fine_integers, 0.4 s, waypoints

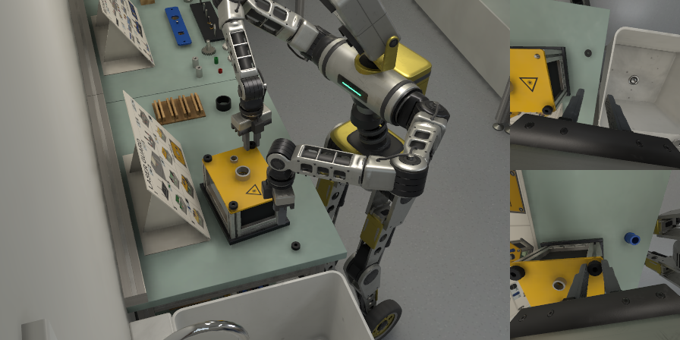R 339 -164 146, 1 0 -100, -100 9 -1, 24. L 480 141 212, 0 0 -100, 45 89 0, 40. Base. Camera 1179 963 1475, -42 -56 -72, -80 61 0
33922,-16403,14610,-21165,23103,-20,2449,47959,14053,21162,7204,30540,28,3959,0,0,0

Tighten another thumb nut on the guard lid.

33900,-16405,14623,-22898,21384,-3,3949,47955,14061,21164,7205,30540,25,3959,-3,0,2
